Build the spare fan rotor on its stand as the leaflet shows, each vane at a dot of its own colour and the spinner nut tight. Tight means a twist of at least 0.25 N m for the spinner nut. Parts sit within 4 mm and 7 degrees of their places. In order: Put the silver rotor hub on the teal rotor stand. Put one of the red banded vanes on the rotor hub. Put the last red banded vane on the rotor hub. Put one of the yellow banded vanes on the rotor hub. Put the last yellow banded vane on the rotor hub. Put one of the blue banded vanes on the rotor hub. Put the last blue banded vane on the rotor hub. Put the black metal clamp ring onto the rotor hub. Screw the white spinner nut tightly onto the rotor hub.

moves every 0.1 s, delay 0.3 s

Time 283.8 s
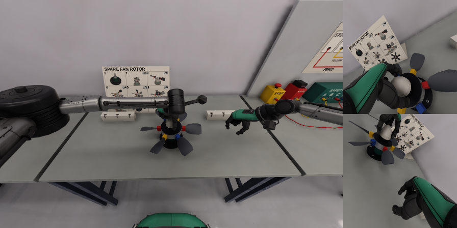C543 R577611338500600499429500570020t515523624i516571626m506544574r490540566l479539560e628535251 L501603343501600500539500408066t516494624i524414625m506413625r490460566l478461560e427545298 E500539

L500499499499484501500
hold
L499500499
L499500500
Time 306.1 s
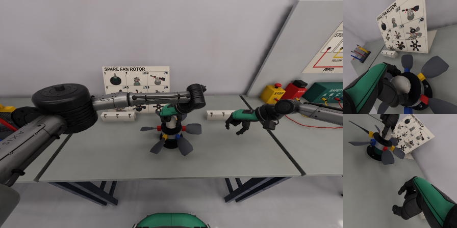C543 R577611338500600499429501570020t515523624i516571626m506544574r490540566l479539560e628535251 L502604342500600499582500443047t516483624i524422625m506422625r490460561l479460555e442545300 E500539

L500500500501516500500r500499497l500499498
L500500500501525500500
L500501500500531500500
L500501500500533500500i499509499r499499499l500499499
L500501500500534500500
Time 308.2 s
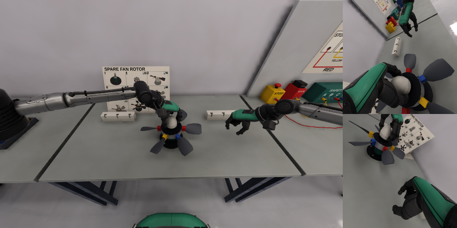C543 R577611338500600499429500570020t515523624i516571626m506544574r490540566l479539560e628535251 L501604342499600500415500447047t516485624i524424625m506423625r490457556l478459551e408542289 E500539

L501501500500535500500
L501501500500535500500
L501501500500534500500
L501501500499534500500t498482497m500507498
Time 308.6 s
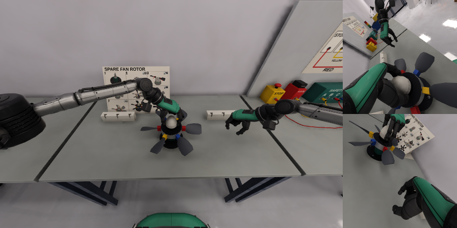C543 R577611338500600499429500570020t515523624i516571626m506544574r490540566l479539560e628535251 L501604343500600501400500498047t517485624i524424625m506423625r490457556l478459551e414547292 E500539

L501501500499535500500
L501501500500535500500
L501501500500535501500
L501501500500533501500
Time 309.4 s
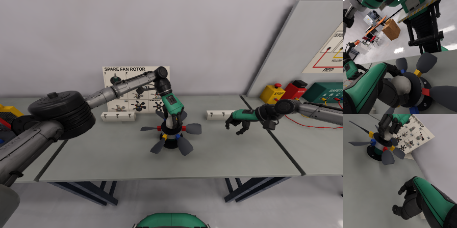C543 R577611338500600499429501570020t515523624i516571626m506544574r490540566l479539560e628535251 L502604343502600501438501578047t517485624i524423625m507423625r490457556l478459551e441549300 E500539

L501500500500500500500
hold
L501500500t496483497
hold
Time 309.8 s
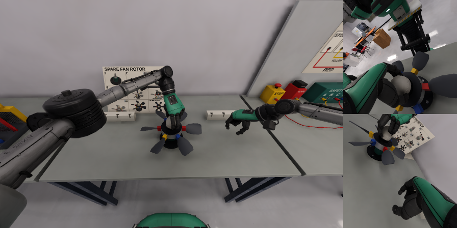C543 R577611338500600499429501570020t515523624i516571626m506544574r490540566l479539560e628535251 L502604343502600500456500590047t517484624i525423625m507423625r490457556l478459551e446549300 E500539

hold
Lt498491499i499504499m500504499
Lt501500500i500500501m500501500
Lt500501500i500499500m500499500
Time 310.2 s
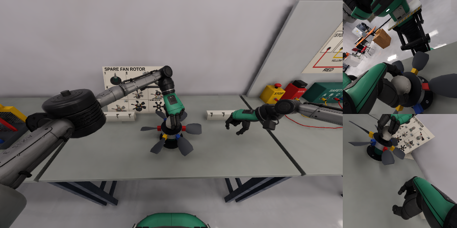C543 R577611338500600499429501570020t515523624i516571626m506544574r490540566l479539560e628535251 L501604343502600501456500590047t517484624i525423625m507422625r490457556l478459551e446549300 E500539

Lt500502500i500499500m500499500
Lt499502500i500498500m500498500
Lt499502500i500497500m500497500
Lt499507500i500492500m500492500r500502503l500501502
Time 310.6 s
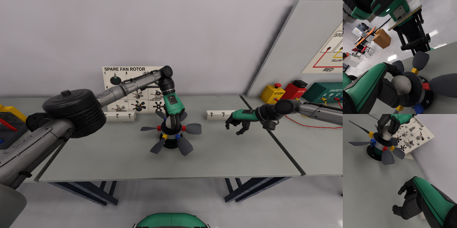C543 R577611338500600499429500570020t515523624i516571626m506544574r490540566l479539560e628535251 L502604343502600501456500590050t518486624i525421626m507421625r490457556l478459551e446549300 E500539

Lt499506500i499493500r500503504l501502505
Lt499505500r500502507l500501504
Lm499499500
Lt499500500r500501503l500500502
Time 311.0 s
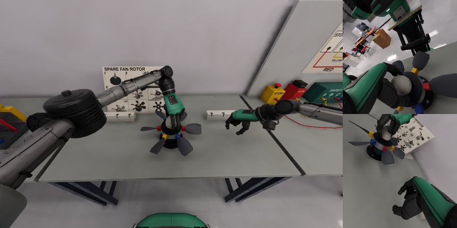C543 R577611338500600499429500570020t515523624i516571626m506544574r490540566l479539560e628535251 L502604343502600500456500590057t517489624i525417626m507418625r490457556l478459552e446549300 E500539

Lt499500500r500500502
Lr500500502
Lr500500502l500500502
Lr500500502
L500499500500496500500
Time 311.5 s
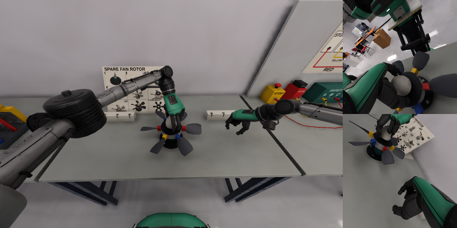C543 R577611338500600499429500570020t515523624i516571626m506544574r490540566l479539560e628535251 L502604343502600500456500590066t515494624i524413626m506413625r490460564l478460557e446549300 E500539

L500499499499489501500l501500501
L500500499499479501500
L500500499500468500500
L499500499500460500500e451506491
L499499499500457499500
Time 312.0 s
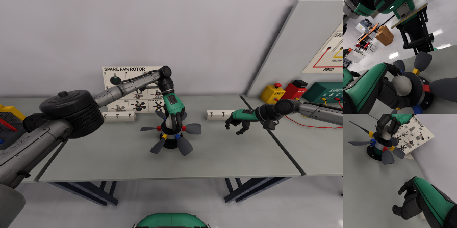C543 R577611338500600499429500570020t515523624i516571626m506544574r490540566l479539560e628535251 L502604343501600500450500587066t515494624i524413626m506413625r490460566l478460559e444549300 E500539

L499500500500457499500
L500500500500457499500e459499485
L500500499500457499500
L500499499500457500500
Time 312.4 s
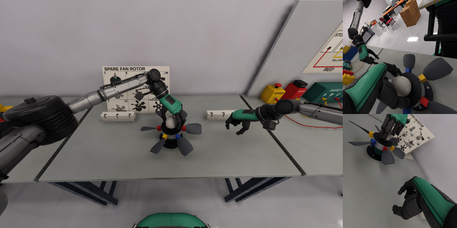C543 R577611338500600499429501570020t515523624i516571626m506544574r490540566l479539560e628535251 L502604342500600500410500543066t515494624i524413626m506413625r490460566l479460559e427551296 E500539

L500500499500457500500
L500500500501457499500
L500499500501457499500
L501499499500458499500e496490499
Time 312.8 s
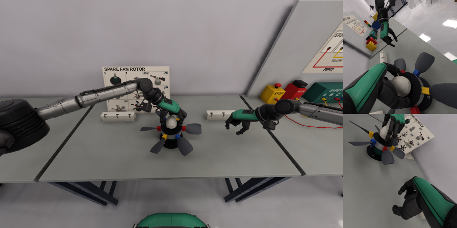C543 R577611338500600499429500570020t515523624i516571626m506544574r490540566l479539560e628535251 L501604342499600500401499484066t515494624i524413626m506413625r490460566l479460559e413550291 E500539

L501500499500458500500
L501500500500457500500
L500500501500456500500
L500499501500456500500e523504512
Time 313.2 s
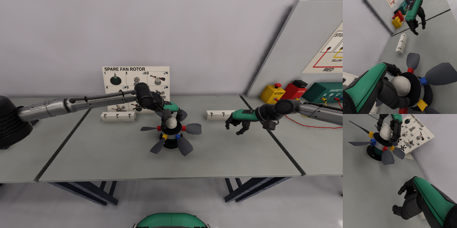C543 R577611338500600499429500570020t515523624i516571626m506544574r490540566l479539560e628535251 L501604342500600500428501430066t515494624i524413626m506413625r490460566l479460559e407546288 E500539

L500500500500457501500
L500500500499457501500
L500500500499457501500e537506513
L500500499499457501500
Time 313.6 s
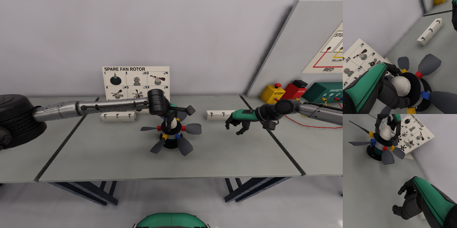C543 R577611338500600499429501570020t515523624i516571626m506544574r490540566l479539560e628535251 L501604342501600501482501402066t515494624i524413626m506413625r490460566l479460559e413547291 E500539

L500500499499457501500
L500501499499456501500e541503509
L500501499499461501500e536491508
L500499499499470502500e528483506
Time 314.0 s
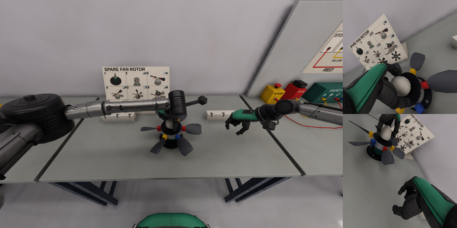C543 R577612338500600499429500570020t515523624i516571626m506544574r490540566l479539560e628535251 L501604342501600500541500409066t515494624i524413626m506413625r490460566l479460559e426550297 E500539

L500499499499480501500e519485504
hold
hold
hold
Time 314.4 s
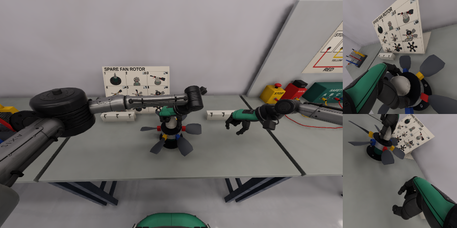C543 R577611338500600499429500570020t515523624i516571626m506544574r490540566l479539560e627535251 L501604342500600500577500437066t515494624i524413626m506413625r490460566l479460559e440548299 E500539

hold
Lt500495500i500503500m500505500
hold
Lt500495500m500505500
Lt500495500i500503500m500505500
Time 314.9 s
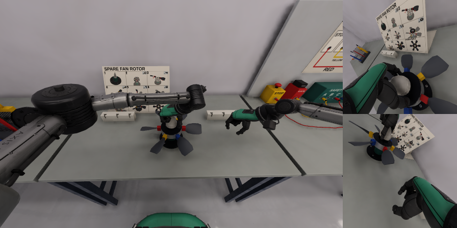C543 R577611338500600499429500570020t515523624i516571626m506544574r490540566l479539560e628535251 L502604342500600500582500443066t515494624i524413626m506413625r490460566l479460559e442545300 E500539

Li500503500m500505500
Lt500496500i500504500m500505500
Lt500496500i500504500m500499500
Li500505500m500499500
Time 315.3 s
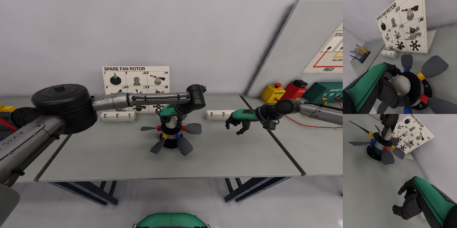C543 R577611338500600499429500570020t515523624i516571626m506544574r490540566l479539560e628535251 L502604342500600500582500443056t515488624i524416626m506419625r490460566l479460559e442546300 E500539

Lt500501500i500505500
Lt500498500i500502500m500502500
Lt500491499i499504499m500506499r500500498l500500499
Lt501484498i499508499m500508498r500500497l500500497
Lt501483497i499509498m500508498
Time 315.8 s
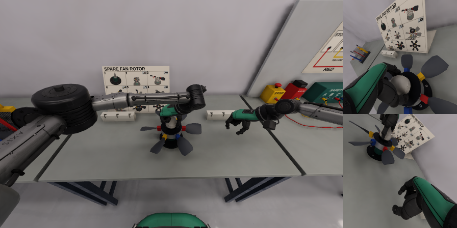C543 R577611338500600499429501570020t515523624i516571626m506544574r490540566l479539560e628535251 L501604342500600500582500443050t515485625i524421626m506420626r490460566l479460559e442546300 E500539

L500499500t501482497i499510499m500509498r500500497
Lr500500497l501499498
Ll501499498
Lm500509498r500500497l501499498
L500499500500502500500l500500498
L500500500500507500500r500499497l500500498
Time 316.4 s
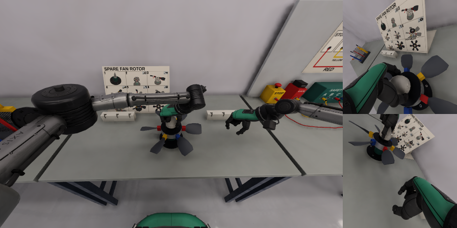C543 R577611338500600499429500570020t515523624i516571626m506544574r490540566l479539560e628535251 L502604342500600499582500443047t515483624i524422625m506421625r490460563l479460556e442546300 E500539

L500500500500513500500
L500500500500519500500r500499498l500499498
L500501500500523500500
L500501500500525500500
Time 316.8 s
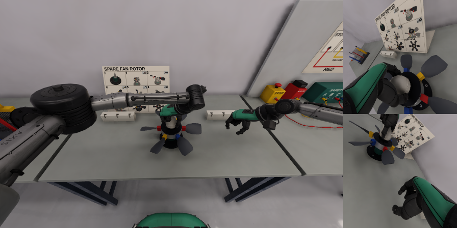C543 R577611338500600499429500570020t515523624i516571626m506544574r490540566l479539560e628535251 L501604342500600499580500440047t515483624i524422626m506421625r490460559l479459553e441545300 E500539

L500501500500525500500r499499499
L500501500500524500500
L500501500500524500500
L500501500500524500500r500499499
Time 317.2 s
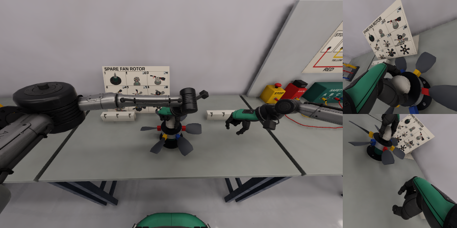C543 R577611338500600499429500570020t515523624i516571626m506544574r490540566l479539560e628535251 L501604342500600499558500418047t515483624i523422626m506422625r490459557l478458551e434544299 E500539

L500501500500524499500
L500501500500524499500
L500500500500524500500
L500500500500524500500
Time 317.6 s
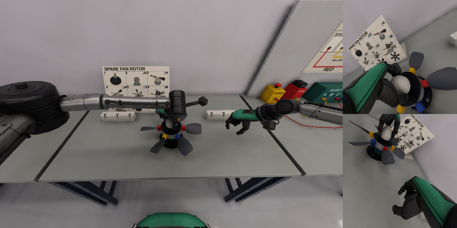C543 R577611338500600499429500570020t515523624i516571626m506544574r490540566l479539560e628535251 L501604342499600500527500404047t515483624i523422626m506422625r490458556l478458551e426542297 E500539

L500501500500524499500
L500501500500524499500
L500501500500524500500
L501500501500524500500
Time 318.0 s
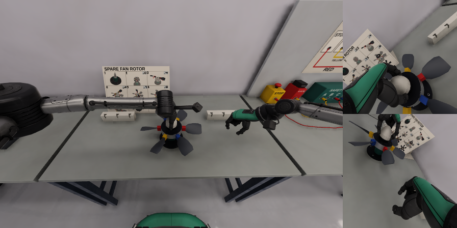C543 R577611338500600499429500570020t515523624i516571626m506544574r490540566l479539560e628535251 L501604342499600500492500400047t515484624i523422626m506422625r490457556l478458551e417542294 E500539

L501500501500525499500
L501501500500525499500
L500501500500524500500
L501500500500524500500
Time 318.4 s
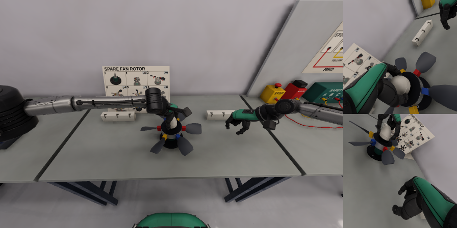C543 R577611338500600499429500570020t515523624i516571626m506544574r490540566l479539560e628535251 L501604342499600500463500407047t515484624i523422626m506422625r490457556l478458551e411542291 E500539

L501500500500524499500
L501500500500524499500
L501501500500524500500
L501501500500525500500
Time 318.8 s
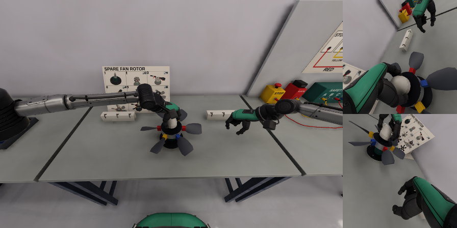C543 R577611338500600499429500570020t515523624i516571626m506544574r490540566l479539560e628535251 L501604342499600500430500429047t515484624i523423626m506422625r490457556l478458551e408541289 E500539

L501500500500525500500
L501500500500524499500
L501501500500524499500
L501501500500525500500
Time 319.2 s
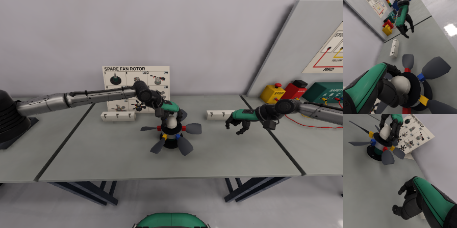C543 R577611338500600499429500570020t515523624i516571626m506544574r490540566l479539560e628535251 L501604342500600500410500457047t515484624i523423626m506423625r490457556l478458551e408543289 E500539

L501500500500525500500
L502500500500525500500
L501501500500525500500
L501501499500524500500t499481497i500508499m500506499
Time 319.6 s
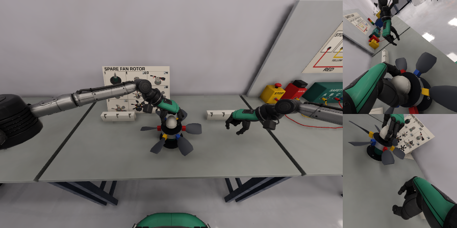C543 R577611338500600499429501570020t515523624i516571626m506544574r490540566l479539560e628535251 L501604342500600500401500490047t516484624i523423626m506423625r490457556l478458551e412547291 E500539

L501501499500524500500
L501500499500525500500
L502500500500525500500
L502501500500525501500
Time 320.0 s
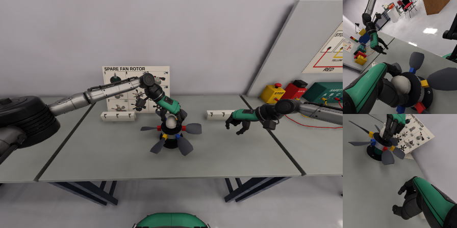C543 R577611338500600499429501570020t515523624i516571626m506544574r490540566l479539560e628535251 L501604342501600501402501520047t516485625i524423626m506423625r490457556l478458551e419550294 E500539

L501501499500525501500
L501500499499525501500
L502500499499525501500
L502500499500525501500
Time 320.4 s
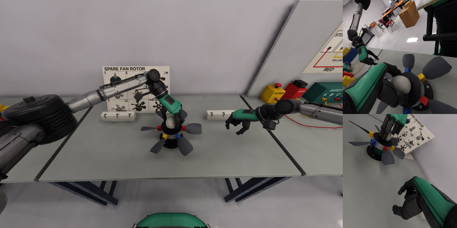C543 R577611338500600499429501570020t515523624i516571626m506544574r490540566l479539560e628535251 L501604343501600501417501556047t516485624i524423626m506423625r490457556l478458551e429551297 E500539

L501500499500522500500
L501501499500517500500
L501501499500511501500
hold
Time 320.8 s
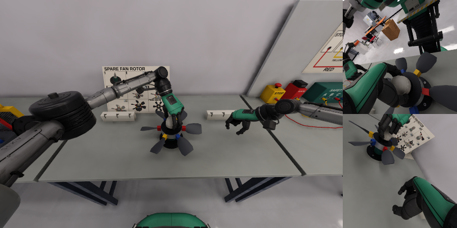C543 R577611338500600499429501570020t515523624i516571626m506544574r490540566l479539560e628535251 L501604342501600500442500581047t516485625i524423626m506423625r490457556l478458551e440550299 E500539

hold
L500500500500500500500
Lt498481496
hold
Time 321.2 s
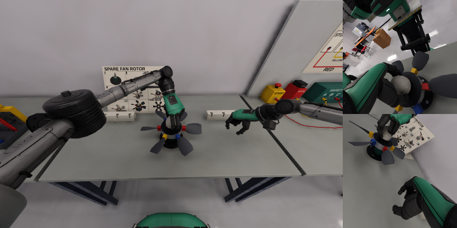C543 R577611338500600499429501570020t515523624i516571626m506544574r490540566l479539560e628535251 L501604343502600500456500590047t516485625i524423626m506423625r490457556l478458551e446549300 E500539

hold
L500500500500500500500
hold
hold
hold
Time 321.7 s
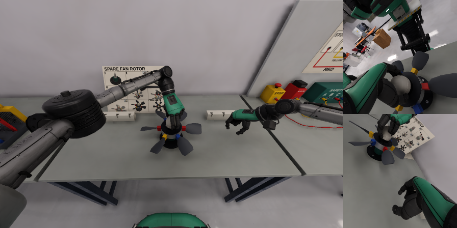C543 R577611338500600499429501570020t515523624i516571626m506544574r490540566l479539560e628535251 L501604343502600501456501590047t516484624i525422626m506422625r490457556l478458551e446549300 E500539

Lt498483497
Lt499492499i499504499m500504499
Lt500501500i500499500m500499500
hold
Lt500501500i500498500m500498500
Lt500501500i500498500m500498500
Lt500503500i500497500m500496500
